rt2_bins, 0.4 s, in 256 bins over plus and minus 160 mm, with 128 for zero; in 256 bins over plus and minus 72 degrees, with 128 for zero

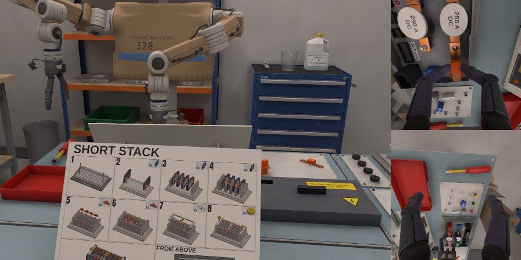R 345 -331 225, 0 0 -100, -100 0 0, 126, tips 0 -74 146, 0 74 147. L 373 38 67, 0 0 -100, 100 -1 0, 14, tips 0 16 145, 0 -15 146. Base. Camera 1538 267 537, -94 -8 -32, -9 100 1

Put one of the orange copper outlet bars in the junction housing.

0 128 128 128 128 128 128 0 128 128 128 128 128 128 128 128 123 128 128 128 255 128 128 128 128 128 128 128 128 128
